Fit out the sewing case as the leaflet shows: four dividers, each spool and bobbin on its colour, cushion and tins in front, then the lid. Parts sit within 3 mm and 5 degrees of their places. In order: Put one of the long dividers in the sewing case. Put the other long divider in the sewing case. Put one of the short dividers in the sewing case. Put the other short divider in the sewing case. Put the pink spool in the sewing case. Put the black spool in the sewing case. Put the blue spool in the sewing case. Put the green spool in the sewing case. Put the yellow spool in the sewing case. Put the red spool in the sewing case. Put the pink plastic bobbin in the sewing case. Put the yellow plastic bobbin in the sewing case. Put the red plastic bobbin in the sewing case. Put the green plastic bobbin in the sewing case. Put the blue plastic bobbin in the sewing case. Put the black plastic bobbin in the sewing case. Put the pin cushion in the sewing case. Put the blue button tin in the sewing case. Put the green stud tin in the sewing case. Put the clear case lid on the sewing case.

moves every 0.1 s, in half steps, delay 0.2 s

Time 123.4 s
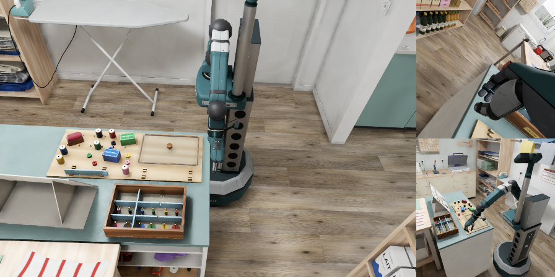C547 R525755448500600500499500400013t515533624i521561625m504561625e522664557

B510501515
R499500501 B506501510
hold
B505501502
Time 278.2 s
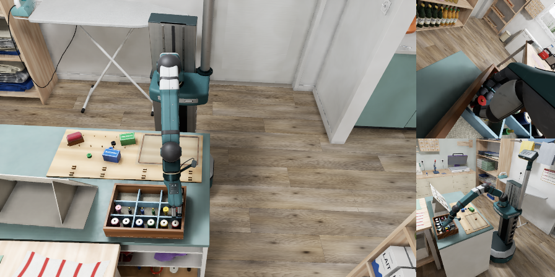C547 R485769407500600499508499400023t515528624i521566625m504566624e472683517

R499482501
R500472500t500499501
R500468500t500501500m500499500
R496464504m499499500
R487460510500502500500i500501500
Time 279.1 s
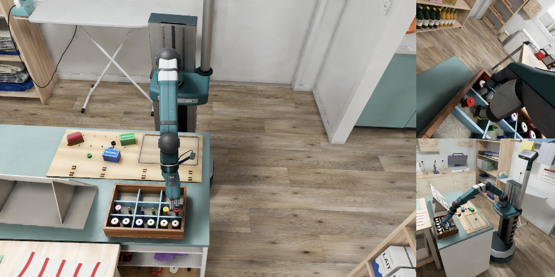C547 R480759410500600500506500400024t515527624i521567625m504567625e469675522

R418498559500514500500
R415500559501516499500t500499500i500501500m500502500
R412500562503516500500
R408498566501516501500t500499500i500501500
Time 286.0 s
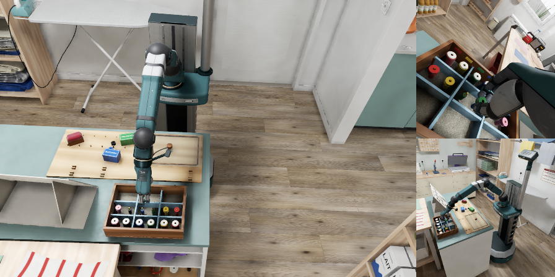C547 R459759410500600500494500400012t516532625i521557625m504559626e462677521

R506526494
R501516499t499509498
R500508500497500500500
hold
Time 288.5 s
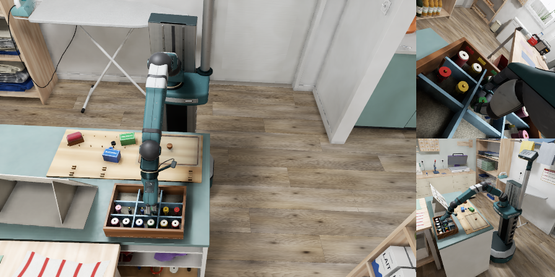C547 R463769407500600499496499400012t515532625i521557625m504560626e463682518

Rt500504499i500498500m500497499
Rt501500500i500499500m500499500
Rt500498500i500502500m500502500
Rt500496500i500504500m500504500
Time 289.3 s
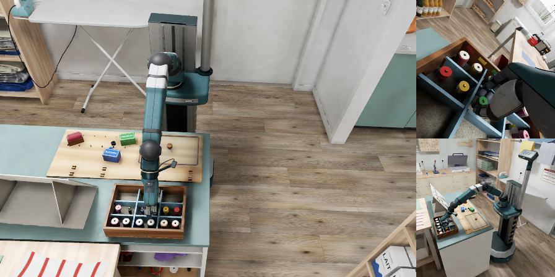C547 R463769407500600500496500400022t515528624i521565625m504566625e463682518

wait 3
Rt500497500
Rm501500500
Rm501499500
hold
R500494500t500497501
R500486500
R500476500t500497501m499500500
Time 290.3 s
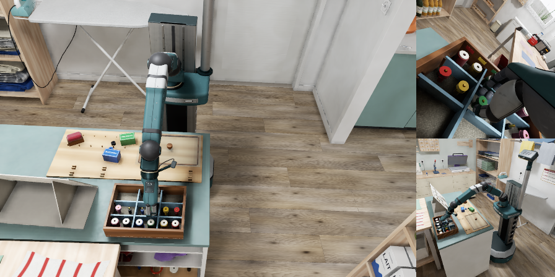C547 R463769407500600500496500400023t515528624i521566625m505566625e463682518

R500470500t500501500
R500462500
R500456500
R493458507t500499500i500503500m500503500
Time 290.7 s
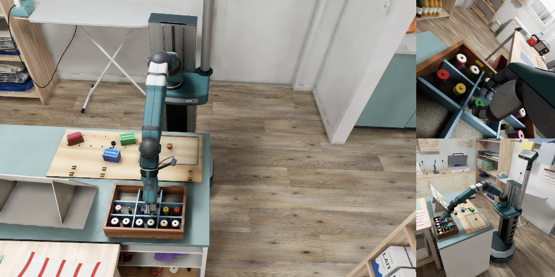C547 R463764407500600499496499400025t515526625i521566625m504566625e463679519

R480468523500502500500t500498500
R463482539499506501500t500493500i500507500m500507500
R453494552497508500500
R443500562497512500500t500490500i500509500m500510500
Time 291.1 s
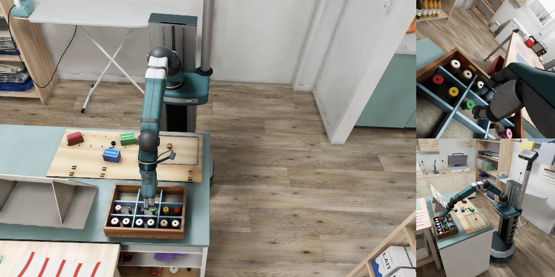C547 R460757410500600499495499400028t515525625i521569625m504568625e462674524

R432500570497514500500i500507500
R426498576496514501500t500491500i500509500m500509500
R423496576496514501500t500492500i500508500m500508500
R425496574496516501500t500492500i500508500m500508500
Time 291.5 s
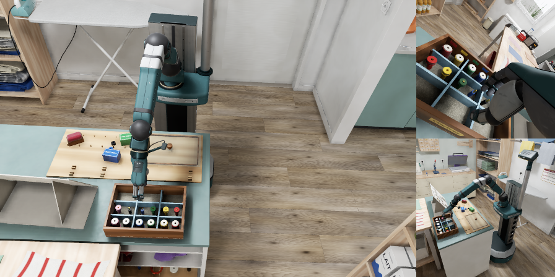C547 R448757423500600496486496401048t515515625i521578626m504578625e458664534

R423500576496516501500t500490500i500509500m500509500
R420502579496518501500t500491500i500508500m500508500
R419502580497518503500t500489500i500510500m500510500
R422502577497518503500t500490500i500510500m500510500
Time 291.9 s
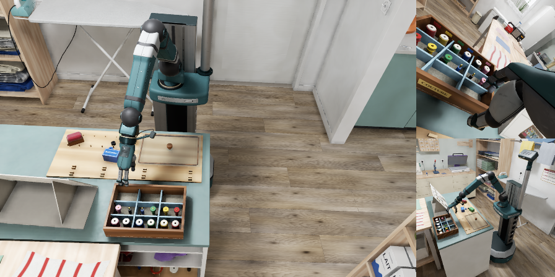C547 R432756439498600492475492403069t515505625i521589626m504589625e454657545

R425502572497518503500t500491499m500510500
R429502567499518501500t500492498i500508499m501509500
R436502563499516501500
R439502563499516501500i500504499m500504500
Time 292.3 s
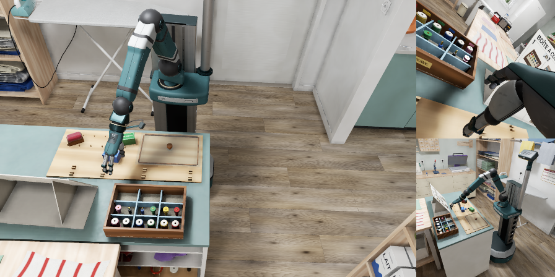C547 R417756454496599489463489408093t515493624i521600626m504601626e451653553

R440502565500516500500
R440504562500516500500
R445512555501514501500
R459522541501510501500
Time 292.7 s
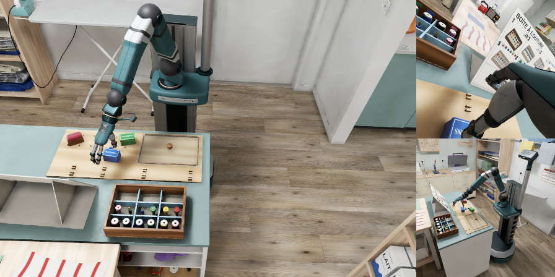C547 R405757467495599489452487413096t515488623i521606624m504606626e450651559

R476536527500506500500
R489540514500504500500
R494540508
R496534504
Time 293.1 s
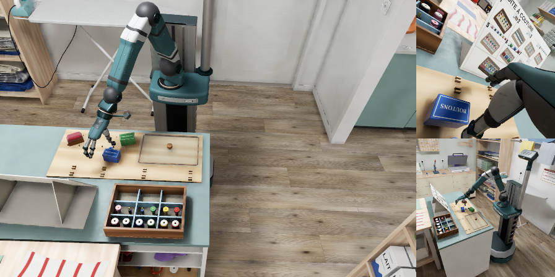C547 R398762474493599489447487416096t515488623i521606624m504606626e447652558

R499534504
R500530503
R500524500
R499514499
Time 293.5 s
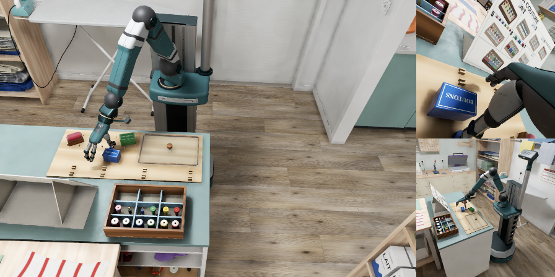C547 R397770475493599489446488417096t515488623i521606624m504606626e444654554

R500506500
hold
hold
hold
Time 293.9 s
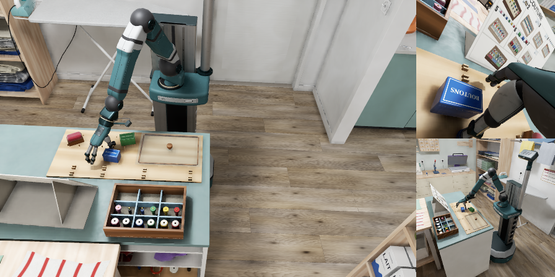C547 R397772475493599489446487417096t515488623i521606624m504606626e443655553

R500504500
R499504499
R493504499
R487502499500502500500
R483502500500504500500
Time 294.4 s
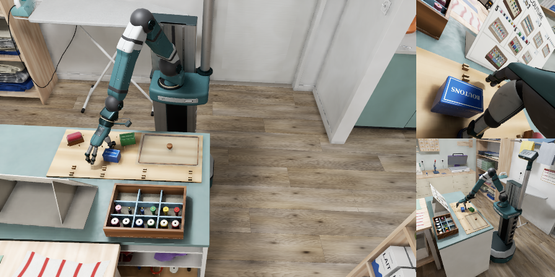C547 R397773475493599490446488417096t515488623i521606624m504606626e443656553

R482502498
R483500500
R483500500499502501500
R484500501499504501500
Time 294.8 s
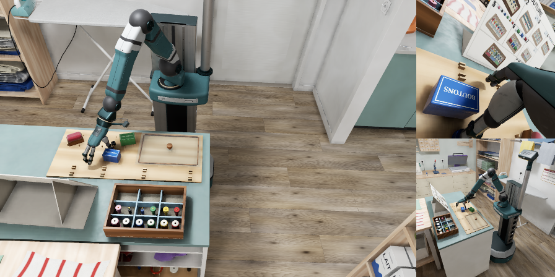C547 R394773475493599490445488418096t516486622i521606624m504606626e442656552

R486500500t499502501
hold
R496502499500500500500t499503500
R499502501
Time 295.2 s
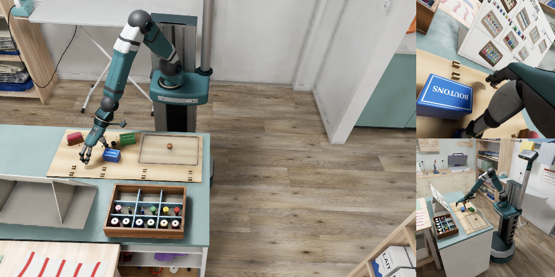C547 R391773475493599490443488419096t516487623i521606624m504606626e441657552

Rt498503500
hold
Rt498504501
Rt499504501
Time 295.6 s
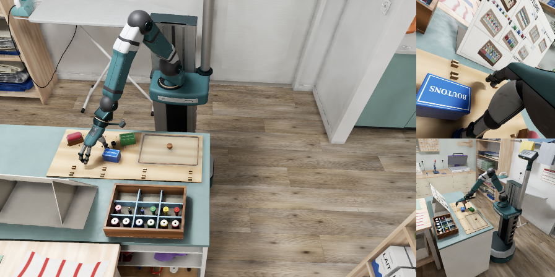C547 R391773475493599490443488419096t515490623i521606624m504606626e441657552

Rt499505501
hold
hold
Rt500502500
Rt500502500
hold
Rt501502501
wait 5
Rt502501500
hold
hold
hold
Rt502502500
hold
Rt503502501
hold
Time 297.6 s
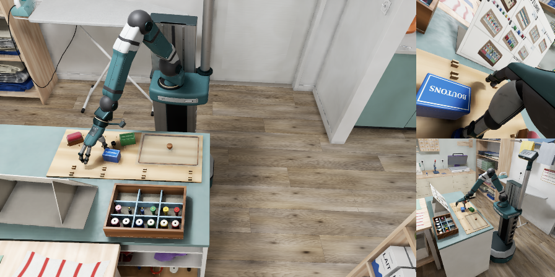C547 R391773475493599491443488419096t515492623i521606624m504606626e441657552

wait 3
Rt502501500
hold
hold
R500502500
hold
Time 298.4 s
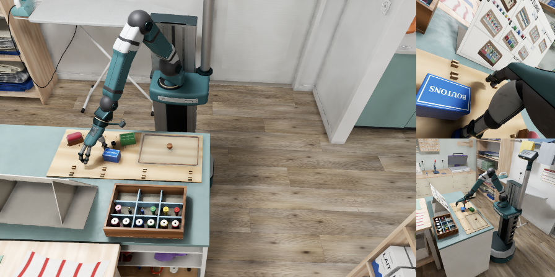C547 R391772475493599490443488419096t516492623i521606624m504606626e441657552

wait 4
Rt501500500
hold
R500500500
R501496499
R509494497t500501500
R518494496500496500500t499497500
R524498496500494500500t498496500
R527502493500494500500
R521508496500496500500
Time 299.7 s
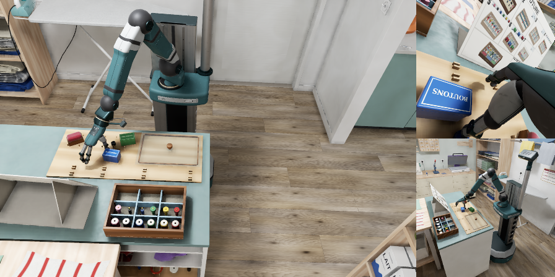C547 R393772474493599490444488418096t516490623i521606624m504606626e442656553

R511514497
R503516500
R497512500
R493506501500502500500
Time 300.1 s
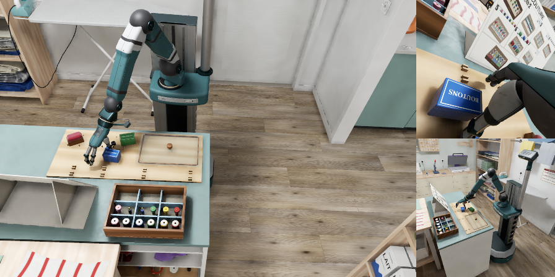C547 R397774474493599490446488416096t515488623i521606624m504606626e442656551

R489502503
R489500503500502500500
R490498504500502500500
R493498504
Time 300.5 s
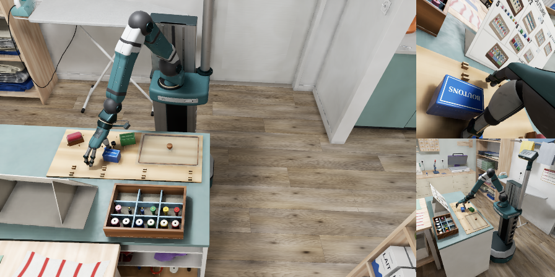C547 R395775474493599490446488417096t515488623i521606624m504606626e441657551

R496500501
hold
hold
hold
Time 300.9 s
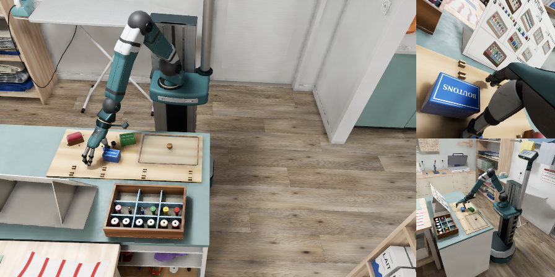C547 R394775474493599490445488417096t515488623i521606624m504606626e441657551

R501494499
R504488499
R506482500
R506480506
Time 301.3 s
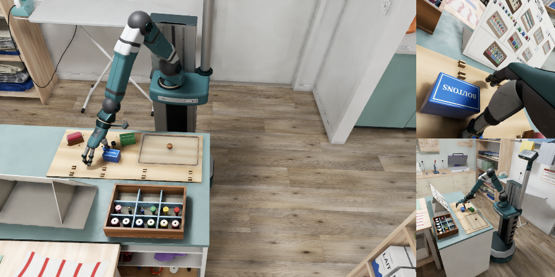C547 R394774474493599490445488417096t515488623i521606624m504606626e441657552

R515486516
R527494527500498500500
R534498531
R531500528500498500500
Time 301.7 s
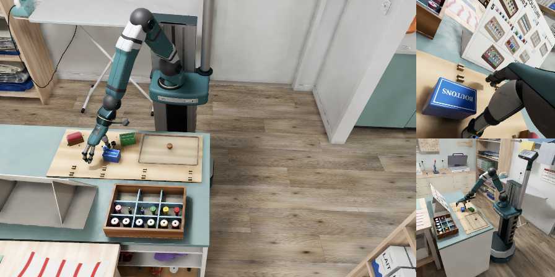C547 R397771476493599490445488417096t515488623i521606624m504606626e444654555

R521510519
R510520510
R500522506
R496514504
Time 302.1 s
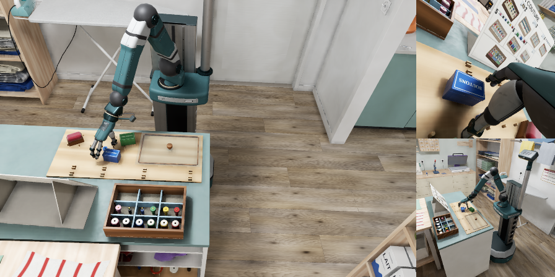C547 R402772481493599489446488417096t515488623i521606624m504606626e446653557

R491506506500502500500
R489504506
R487502507500504500500
R487500507
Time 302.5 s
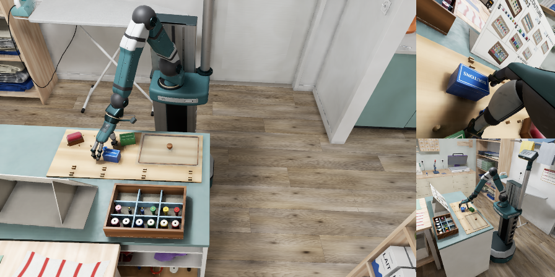C547 R401775483493599490446488417096t515488623i521606624m504606626e444654556

R487500507500504500500
R489502506
hold
hold
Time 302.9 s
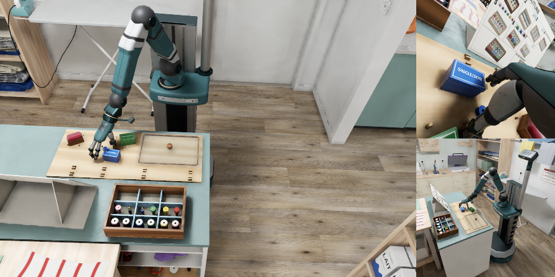C547 R398775484493599490443488418096t515488623i521606624m504606626e444654556

R499500501
hold
hold
hold
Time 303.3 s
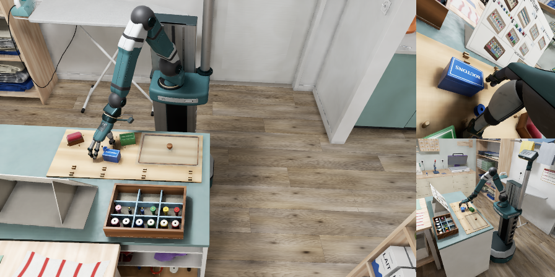C547 R398775484493599490443488419096t515488623i521606624m504606626e443654556

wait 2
R503494500
R504488499
R504480501
R503476503t500504501i500495501m500495500
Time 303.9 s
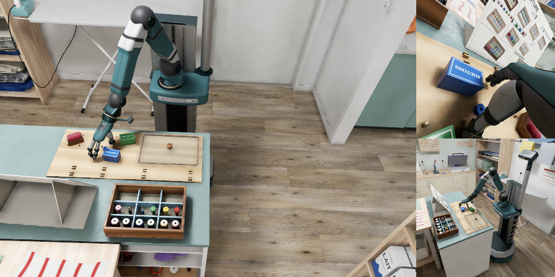C547 R398774484493599490443488418096t515488623i521606624m504606626e444653557

R501484504501500499500
R500494506506500497500t500510501i500491501m500490500
R499502504507500496500t500513500i500488500m500489500
R500504506507502496500t500512500i500489500m500489500
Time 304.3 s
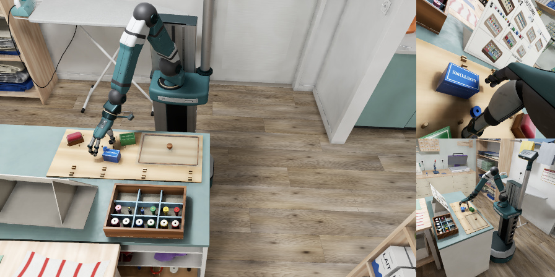C547 R399771485494599491443489418094t515492624i521600625m504602626e446652560

R501504507506502494500t500511500i500490500m500488500
R500502508507502496500t500513500i500489500m500488500
R499502507507500496500t500513500i500489500m500488500
R497504506507500496500t500511500i500489500m500488500
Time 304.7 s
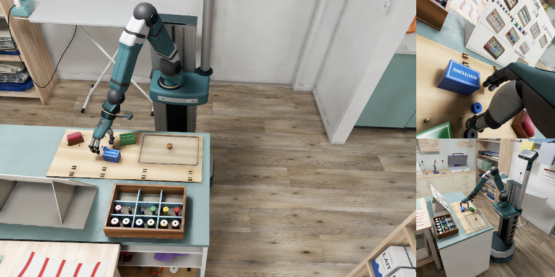C547 R399771486497600496442495418065t515507625i521586626m504587626e446652560

R499508504t500510500i500489500m500488500
R499512501503502497500t500503500i500494500m500494500
R501514501t500502500i500496500m500496500
R500516500500500500500t500499500i500498500
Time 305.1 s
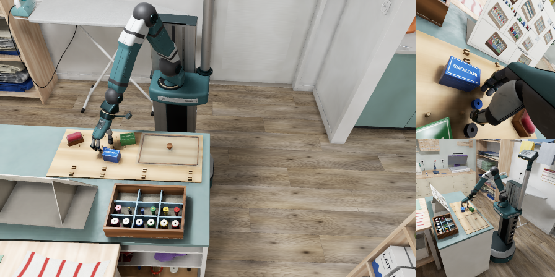C547 R398773487499600500442499418037t515521625i521572626m504572626e445652559

R501516501t500504499i500495499m500497499
R500512500t500503500i500499500m500499500
R500506500i500501500
hold
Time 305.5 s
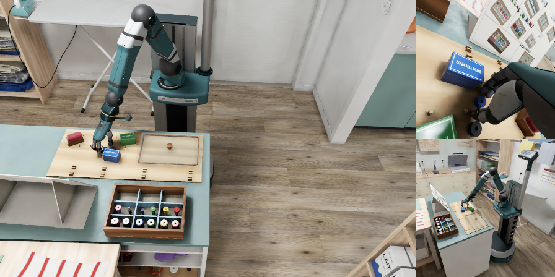C547 R399776488500600500442500419031t515522624i521568625m504569625e443654557

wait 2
R500502500
R499504499t500505500i500494500m500494500
hold
Rt500506500i500494500m500494500
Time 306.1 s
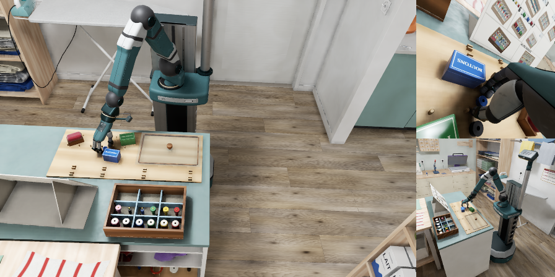C547 R398776487500600500442500419030t515524625i521569626m504568626e443654557

Rt500507500i500494500m500494500
Rt500508499i500494500m500494500
Rt500509499i500494500m500494500
Rt500510499i500494500m500494500
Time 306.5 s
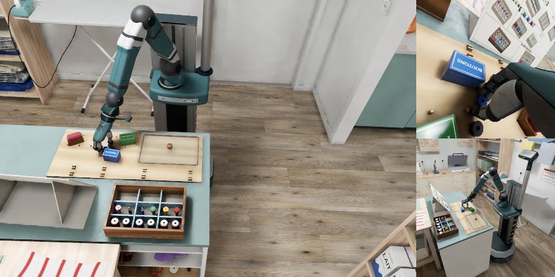C547 R399776488500600500442500419020t515525626i521561626m504560626e443654557

Ri500494500m500494500
Rt500505498i500493499m500499499
Rt500509498i500497499m500498499
Rt500513497i500497498m500497498
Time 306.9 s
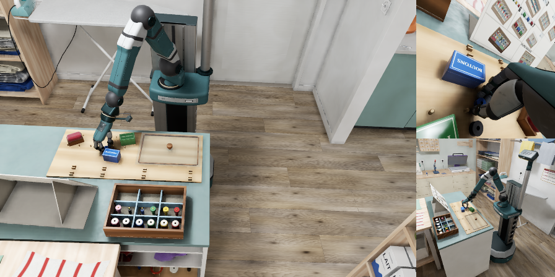C547 R399776488500600500442500419014t515527626i521554626m504556626e443654557

Rt501515497
Ri499497499
Rm501496498
hold
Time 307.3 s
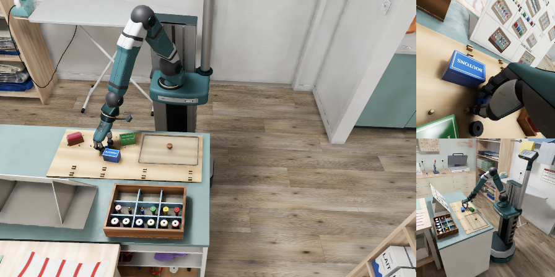C547 R399776488500600500442500419012t515528625i521554625m504556626e443654557

R499502499i500496498
R500496497
R500486497
R499470499
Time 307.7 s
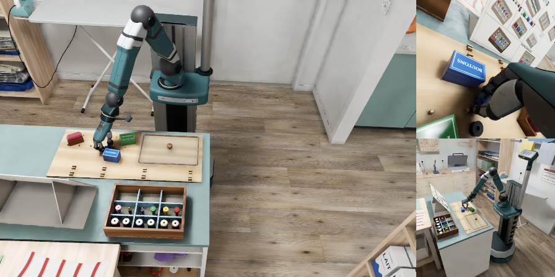C547 R399776487500600500442500419011t516529625i521555625m504556626e443654557

R497454500
R499444499
R503438494500498500500
R513446482500494500500
